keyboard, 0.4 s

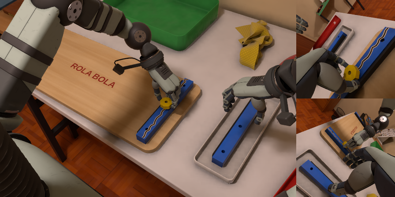R 165 563 439, -1 100 0, -80 -1 60, 58, tips 13 4 105, 18 75 105, 3 75 105, -10 75 102. L -5 663 573, -1 100 0, -74 0 67, 22, tips 13 -15 104, 12 -63 105, 5 -37 62, -9 -34 55. Base. Camera 1485, -6 75 66, 100 8 0

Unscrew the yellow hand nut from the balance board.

L> x20 thumb 1 -12 -2 index 2 13 -3 middle 0 -1 -5 ring 0 0 -3
